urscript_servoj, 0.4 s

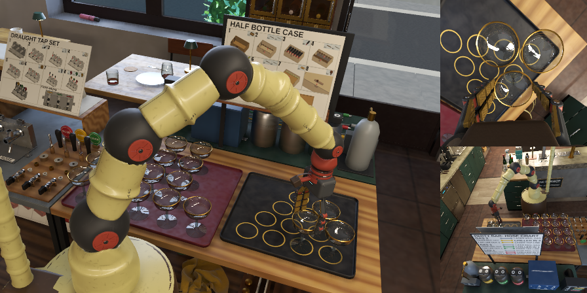R joints 53 22 27 83 0 48 3, 405 -493 129, 0 0 -100, -82 -57 0, 88. Torso joints 259. Camera -522 -349 944, 83 14 -54, 21 -98 7
servoj([0.9225, 0.3868, 0.4676, 1.4444, -0.0008, 0.8439, 0.0454])
rq_move(85)
set_torso([0.259])

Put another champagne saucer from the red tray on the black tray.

servoj([0.9247, 0.4049, 0.4700, 1.4321, -0.0010, 0.8320, 0.0432])
rq_move(93)
